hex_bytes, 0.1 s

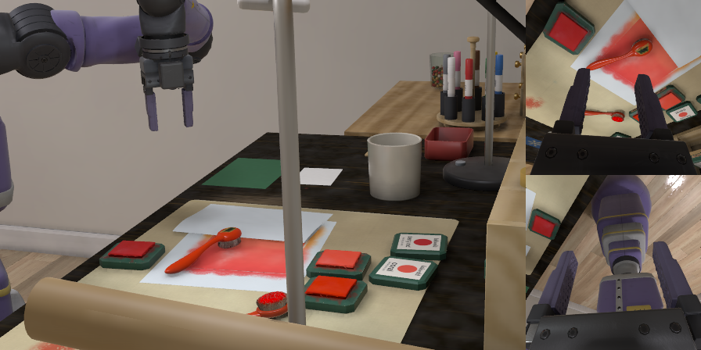R -364 175 985, 0 100 0, -91 0 -41, 68. L -148 284 1231, -1 100 0, 95 0 30, 40. Camera 475, -2 29 96, 100 5 0

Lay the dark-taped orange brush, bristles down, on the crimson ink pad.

8008008008008008000007AA85A88B804807941696
